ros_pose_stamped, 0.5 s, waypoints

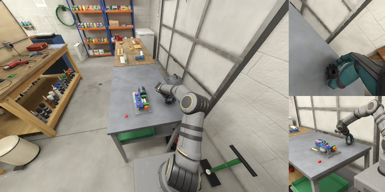R 544 -150 18, 0 0 -100, 5 -100 0, 42, tips 13 11 104, 20 66 106, 6 65 105. Base. Camera 21 146 627, 72 -11 -69, -15 -99 0
pose: {position: {x: 0.5440, y: -0.1502, z: 0.0176}, orientation: {x: 1.000, y: 0.026, z: -0.001, w: 0.001}}
gripper: {position: 0.0420}
thumb: {thumb_x: 0.0127, thumb_y: 0.0107, thumb_z: 0.1045}
index: {index_x: 0.0201, index_y: 0.0656, index_z: 0.1057}
middle: {middle_x: 0.0056, middle_y: 0.0650, middle_z: 0.1053}
base: {forward: 0.0000, left: 0.0000, turn_left: 0.000}

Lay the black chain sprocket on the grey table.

pose: {position: {x: 0.5440, y: -0.1497, z: 0.0187}, orientation: {x: 1.000, y: 0.026, z: -0.001, w: 0.001}}
gripper: {position: 0.0495}
thumb: {thumb_x: 0.0125, thumb_y: 0.0068, thumb_z: 0.1045}
index: {index_x: 0.0203, index_y: 0.0692, index_z: 0.1058}
middle: {middle_x: 0.0056, middle_y: 0.0684, middle_z: 0.1054}
base: {forward: 0.0001, left: 0.0000, turn_left: 0.000}
